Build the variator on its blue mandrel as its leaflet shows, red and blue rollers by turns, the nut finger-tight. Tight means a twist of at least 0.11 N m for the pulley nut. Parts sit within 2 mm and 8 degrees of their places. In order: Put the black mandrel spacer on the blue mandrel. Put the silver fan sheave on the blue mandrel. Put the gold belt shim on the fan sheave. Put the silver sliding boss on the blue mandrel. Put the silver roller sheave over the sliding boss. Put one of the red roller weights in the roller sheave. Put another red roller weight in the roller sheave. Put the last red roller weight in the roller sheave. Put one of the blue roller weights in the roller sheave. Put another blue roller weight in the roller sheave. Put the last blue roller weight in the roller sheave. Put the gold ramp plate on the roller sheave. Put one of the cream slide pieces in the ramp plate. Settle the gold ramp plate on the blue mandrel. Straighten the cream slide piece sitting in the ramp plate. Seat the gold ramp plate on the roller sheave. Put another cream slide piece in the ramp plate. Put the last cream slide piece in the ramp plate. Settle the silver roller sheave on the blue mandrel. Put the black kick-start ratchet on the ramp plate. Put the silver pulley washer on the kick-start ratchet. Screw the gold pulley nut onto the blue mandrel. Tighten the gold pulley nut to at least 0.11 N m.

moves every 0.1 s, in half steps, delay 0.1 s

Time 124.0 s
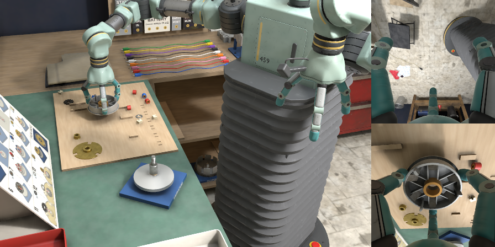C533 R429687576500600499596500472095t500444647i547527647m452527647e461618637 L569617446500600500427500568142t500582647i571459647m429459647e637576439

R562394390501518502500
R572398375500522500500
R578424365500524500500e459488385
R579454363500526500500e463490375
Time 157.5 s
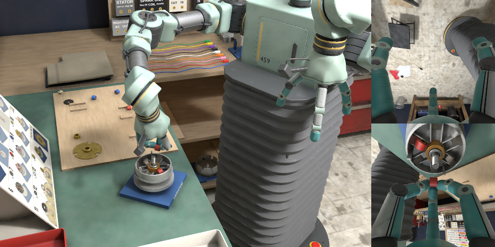C533 R482671492513590542431478569004t500486646i512508646m497501644e471605537 L569617445500600500427500568142t500582647i571459647m429459647e637576439

hold
hold
R499498504t500513493m507497496
R498498507
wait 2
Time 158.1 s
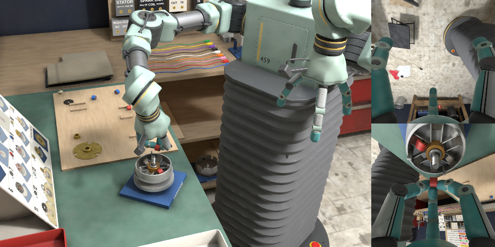C533 R482671492513590542432478569004t500486646i512508646m497501645e471605537 L569617445500600500427500568142t500582647i571459647m429459647e637576438

hold
R501498504
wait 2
R499506504
R500514506501498502500i487486490
R500530506
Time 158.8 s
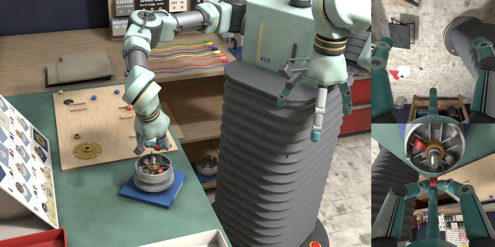C533 R482672492513590542432478569004t500486646i512508646m497501645e471605537 L569617445500600500427500568142t500582647i571459647m429459647e637576438

R502542506
R501540504
R501530502
R501516502
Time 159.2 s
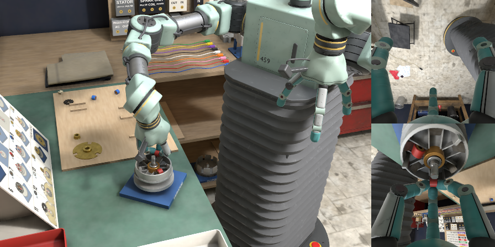C533 R482678493512590542431477569004t500486646i512507646m498501645e471609537 L569617445500600500427500568142t500582647i571459647m429459647e637576438

hold
R499500504
hold
hold
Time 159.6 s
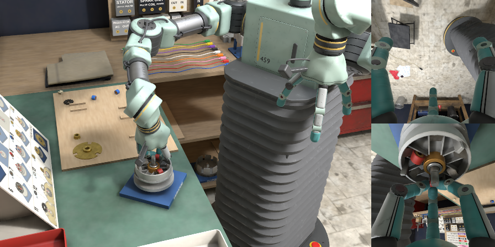C533 R482680492512590542431477569004t500486646i512507646m498501645e471610537 L569617445500600500427500568142t500582647i571459647m429459647e637576438

R499498502498500501500
R501500502
R501504502
R501508504
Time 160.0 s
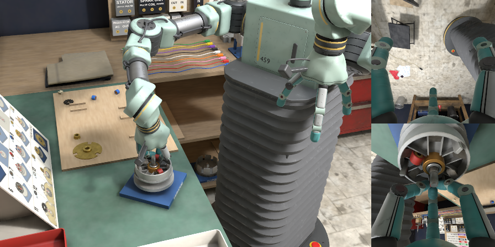C533 R482681492512590542431477569004t500486646i512507646m498501645e471610537 L569617445500600500427500568142t500582647i571459647m429459647e637576438

hold
R501504504i487485489
hold
R501500504t500510494i489490492m505498497
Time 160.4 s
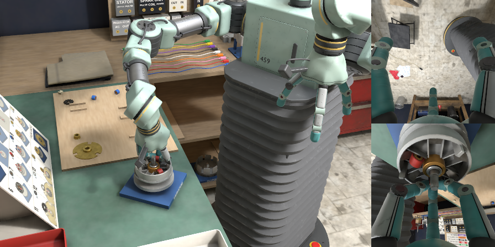C533 R482682492512590542431477569004t500486646i512507646m498501644e471611537 L569617445500600500427500568142t500582647i571459647m429459647e637576438

Rt500504498i496496498m502499499
Rt500499500i500501500m499500500
Rt500498500i502501500m498501500
Rt500497500i503501500m497502500
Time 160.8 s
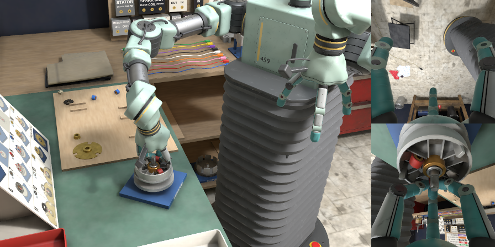C533 R482682492512590542431477569008t500484646i513509646m496501645e471611537 L569617445500600500427500568142t500582647i571459647m429459647e637576438

Rt500497500i503501500m497502500
Ri502501500
Rt500499500m493504501
Rt500501500i499499500m491505501
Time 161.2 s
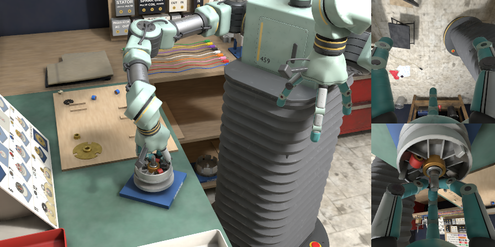C533 R482682492512590542431477569014t500481646i516510646m493504645e471611537 L569617445500600500427500568142t500582647i571459647m429459647e637576438

Rt500500501i500499500m492505501
Rm494504501
R499496502m497502501
R499492504
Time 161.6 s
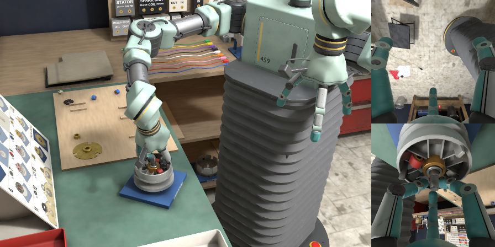C533 R482682492512590542431477569020t500481647i516509646m485509646e471611537 L569617445500600500427500568142t500582647i571459647m429459647e637576438

R501482504496500501500
R502474506490500503500t500496500i504502501m496503501
R503466510475500507500e463496549
R502462516459500511500e446498577
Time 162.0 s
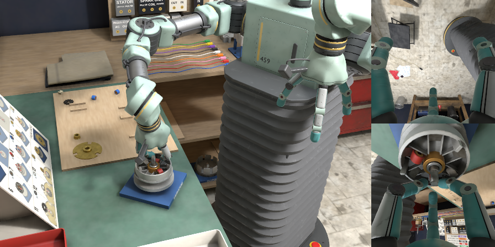C533 R482679493510592537432480570026t500479647i518510647m482510647e468610540 L569617445500600500427500568142t500582647i571459647m429459647e637576439

R503460520446500514500m498501500
R503462520442500515500
R505470517452500513500i500501500
R505480511467500509500
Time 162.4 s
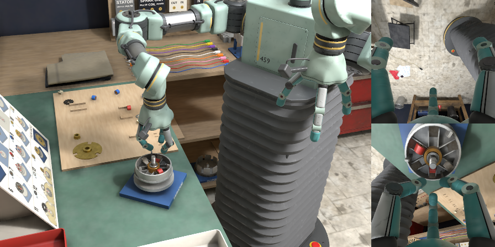C533 R482673495502600507432496574029t500478647i519511647m480511647e458610557 L569617446500600500427500568142t500582647i571459647m429459647e637576438

R503490505482500503500
hold
hold
hold
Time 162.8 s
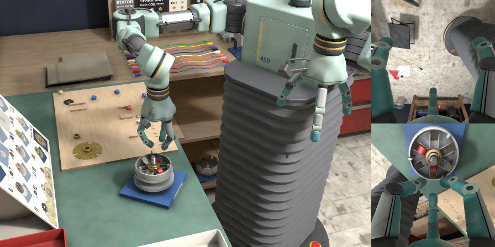C533 R482672495501600499433501574029t500478647i519511647m480511647e456611561 L569617445500600500427500568142t500582647i571459647m429459647e637576438

R501496504
hold
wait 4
R497494513
R492490531501496502500
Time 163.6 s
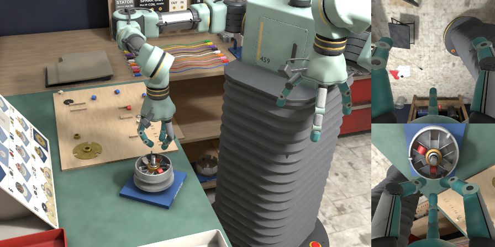C533 R482672495501600500432501574029t500478647i519511647m480511647e456611561 L569617445500600500427500568142t500582647i571459647m429459647e637576438

R478490566501492502500
R465492601500486500500
R453496635500484500500
R448498653500480500500
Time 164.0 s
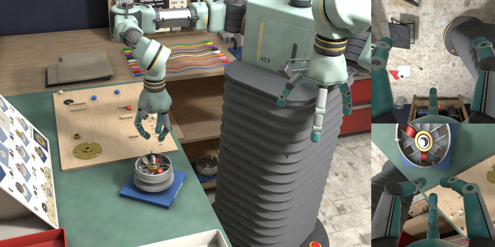C533 R477671509500600499428500569029t500478647i519511647m480511647e452609575 L569617445500600500427500568142t500582647i571459647m429459647e637576438

R444498662500480500500
R444498664500478500500
R444498664502478499500
R446500663502478499500
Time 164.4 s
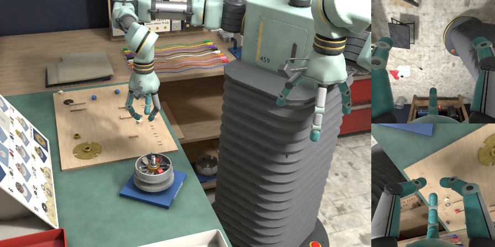C533 R467671536500600499420501560029t500478647i519511647m480511647e451608605 L569617446500600500427500568142t500582647i571459647m429459647e637576438

R446508663502480499500
R446520663502480499500
R444546664502478499500
R445572660502478499500
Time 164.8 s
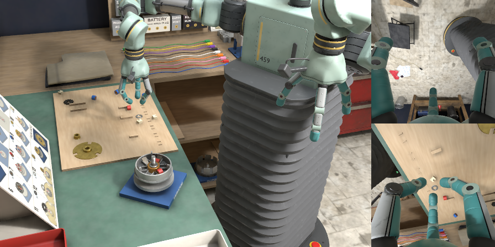C533 R458674564500600499413501549029t500478647i519511647m480511647e459610634 L569617446500600500427500568142t500582647i571459647m429459647e637576438

R448590653502480501500
R454592639501482502500
R466574606501486502500
R477550570501490502500
